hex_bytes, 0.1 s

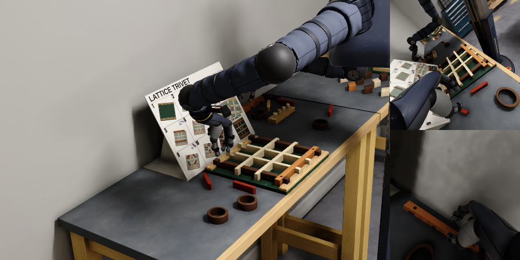R 158 804 2185, -5 100 4, -80 -7 60, 28, tips 15 25 124, 23 68 125, 7 68 125, -10 40 66, -21 39 60. L 37 724 1532, 0 100 0, -63 0 -78, 23, tips 15 -28 124, 24 -66 126, 6 -66 126, -10 -40 66, -21 -39 59. Base. Camera 866, -2 39 92, 100 6 0

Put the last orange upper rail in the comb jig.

80180283F7F57F77FFB68800800800800800800800800800800800800800800800800800800800800800C0B800800800800800800800800800800800800800800800800800800
